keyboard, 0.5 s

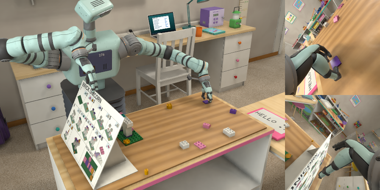R -223 466 1030, 1 100 -2, 47 -3 -88, 81, tips 13 -10 103, 18 89 104, 3 89 105. L 341 781 1450, 0 100 -2, -36 2 93, 23, tips 13 -15 90, 13 -64 91, 5 -37 62. Base. Camera 797, -2 45 89, 100 4 0

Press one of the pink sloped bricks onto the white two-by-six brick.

L> f8 x3 thumb 0 -3 0 index 0 3 0
